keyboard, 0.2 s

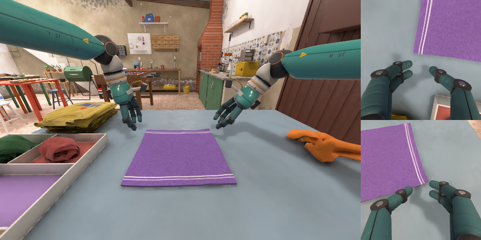R 142 195 424, -56 81 17, 21 -6 97, 33, tips 0 -26 146, 12 25 146, -12 25 147. L -165 199 425, 18 98 13, 9 11 -99, 34, tips 0 26 146, 12 -25 146, -12 -25 147. Base. Head 0 24. Camera 251, 0 41 91, 100 0 0

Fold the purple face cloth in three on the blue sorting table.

R> a4 r12 s2 e1 l7 L> d5 r14 s2 j3
